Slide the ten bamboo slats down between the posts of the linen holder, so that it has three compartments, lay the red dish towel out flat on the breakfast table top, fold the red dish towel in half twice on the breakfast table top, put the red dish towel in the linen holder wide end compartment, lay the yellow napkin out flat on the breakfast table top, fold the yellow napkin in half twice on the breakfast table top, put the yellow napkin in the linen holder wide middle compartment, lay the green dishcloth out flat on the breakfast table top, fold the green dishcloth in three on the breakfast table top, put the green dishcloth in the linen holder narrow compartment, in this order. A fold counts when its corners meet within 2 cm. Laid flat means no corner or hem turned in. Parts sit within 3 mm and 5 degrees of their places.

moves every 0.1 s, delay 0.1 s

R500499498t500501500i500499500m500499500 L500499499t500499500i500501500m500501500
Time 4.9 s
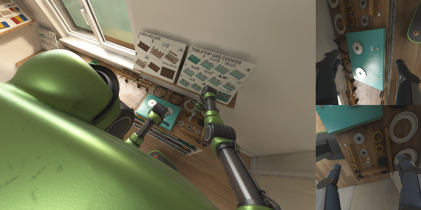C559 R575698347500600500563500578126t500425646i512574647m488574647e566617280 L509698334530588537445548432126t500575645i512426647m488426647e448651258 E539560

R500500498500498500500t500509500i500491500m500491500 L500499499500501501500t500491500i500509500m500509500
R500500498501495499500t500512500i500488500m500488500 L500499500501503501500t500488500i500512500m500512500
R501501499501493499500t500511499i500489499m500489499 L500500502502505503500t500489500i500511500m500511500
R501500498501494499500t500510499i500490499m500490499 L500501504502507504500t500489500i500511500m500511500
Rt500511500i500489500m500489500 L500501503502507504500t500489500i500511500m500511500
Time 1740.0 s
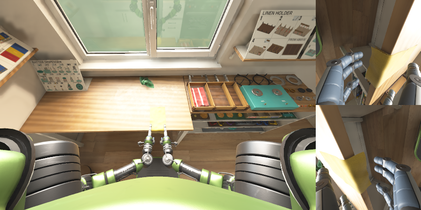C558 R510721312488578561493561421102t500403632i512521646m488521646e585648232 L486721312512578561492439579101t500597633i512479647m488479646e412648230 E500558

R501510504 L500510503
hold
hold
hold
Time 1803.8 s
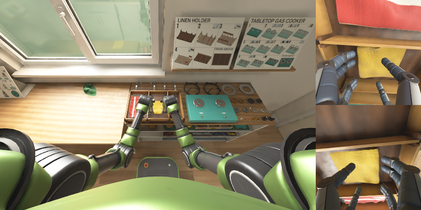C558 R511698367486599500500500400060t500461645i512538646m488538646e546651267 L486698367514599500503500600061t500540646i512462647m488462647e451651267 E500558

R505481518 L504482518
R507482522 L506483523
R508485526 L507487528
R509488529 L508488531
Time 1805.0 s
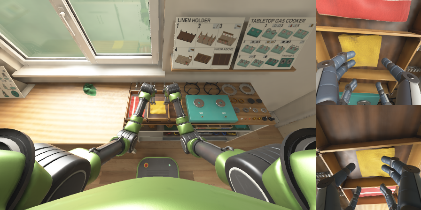C558 R515688383486599500500500400060t500461645i512538646m488538646e544646282 L490689383514599500503500600061t500540646i512462647m488462647e456645284 E500558

R502490495502501500500 L488487495502499499500
R505482492504502501500 L477477490504498499500
R507475490505502501500 L469469486505498499500
R509469488506503501500 L461464484506497499500
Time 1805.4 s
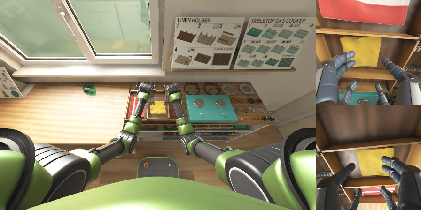C558 R515686382486599502499502400060t500461645i512538646m488538646e544647280 L487686382514599501502498600061t500540646i512462647m488462647e454646281 E500558

R509468487506503501500 L459462485506497498500
R509468487506504501500 L458461486505497498500
R508470488505504502500 L460462487505497498500
R508475490505503501500 L466467489504497499500
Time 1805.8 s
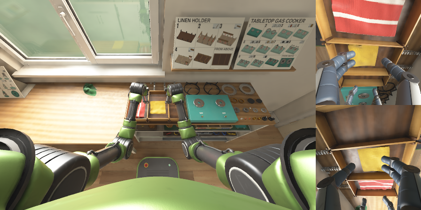C558 R518677379485598509496509400060t500461645i512538646m488538646e546649276 L474674378516598509499491600061t500540646i512462647m488462647e450649275 E500558

R506481493504502501500 L473475490504498500500
R505489495 L483484494
L492491496501499500500
hold
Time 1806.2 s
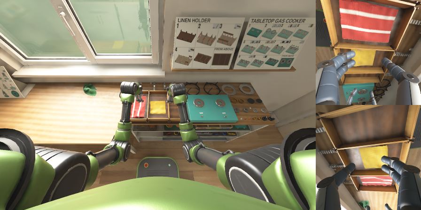C558 R520670376484598514493513401060t500461645i512538646m488538646e547650273 L465665375517598514496487599061t500540646i512462647m488462647e447650272 E500558

hold
hold
hold
hold
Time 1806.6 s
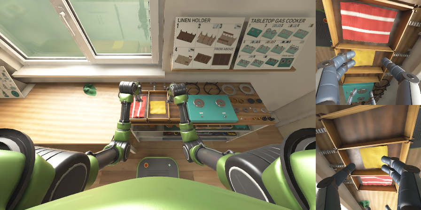C558 R521670376484598515493514401060t500461645i512538646m488538646e547650272 L464664375517598514495487599061t500540646i512462647m488462647e447650272 E500558

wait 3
B500502500
B500506500
L500499499 B500512500
B501519500
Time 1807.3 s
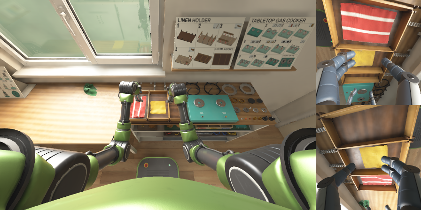C558 R520670376483598515493514401060t500461645i512538646m488538646e547650273 L464664375517598514495487599061t500540646i512462647m488462647e446650272 E500558

R497499499 B501526500
B501533499
B502539499
B502544499
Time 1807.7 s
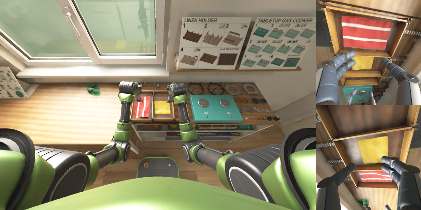C558 R520670376483598515493514401060t500461645i512538646m488538646e548650273 L464664375517598514495487599061t500540646i512462647m488462647e448650272 E500558

B502549500
B502554500
B502559500
B502563499
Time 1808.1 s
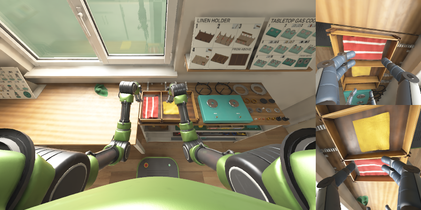C558 R520670376483598515493514401060t500461645i512538646m488538646e549650273 L464664375517598514495487599061t500540646i512462647m488462647e449650272 E500558

B503566499
B503569499
B503572499
B503573499
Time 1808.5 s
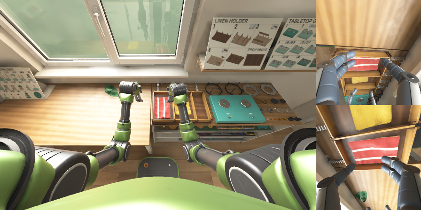C558 R520670376484598515493514401060t500461645i512538646m488538646e551650272 L464664375517598514495487599061t500540646i512462647m488462647e450650272 E500558

B503574499
B503575500
B503575499
B503574499
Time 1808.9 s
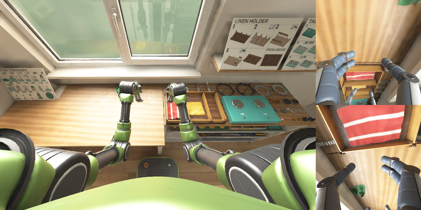C558 R521670376484598515493514401060t500461645i512538646m488538646e551650272 L464664375517598514495487599061t500540646i512462647m488462647e451650272 E500558

B503573499
B503571500
B502568499
B502565499
